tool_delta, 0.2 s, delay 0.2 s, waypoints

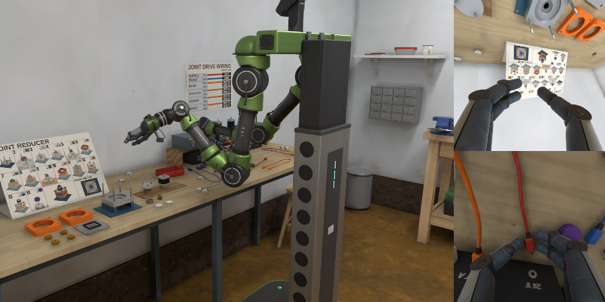R -110 605 2232, -5 100 2, -41 0 -91, 18, tips 0 -18 146, 12 18 146, -12 17 147. L -396 352 1633, -78 60 16, -36 -23 -90, 25, tips 0 21 146, 12 -20 146, -12 -20 146. Base. Camera 1443, 0 24 97, 100 0 0

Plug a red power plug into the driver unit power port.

R501500504500500501488t500505500i500494500m500495500 L500500500500500500501t500500500i500499501m500500500 B500500500
